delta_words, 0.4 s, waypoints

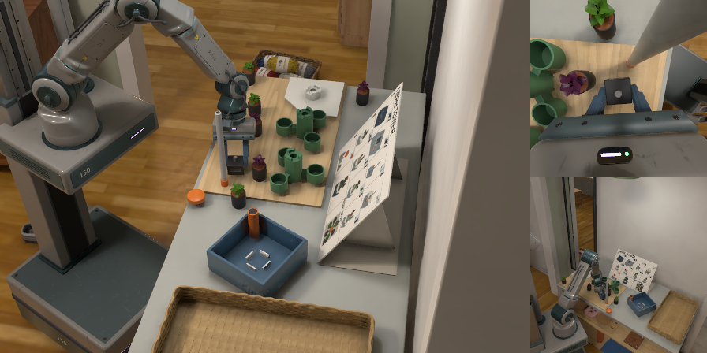R -122 1352 1481, 0 96 -28, -100 1 4, 43. Camera 1399, -2 69 72, 100 3 0

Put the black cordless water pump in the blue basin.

R up 26 near 1 close 8
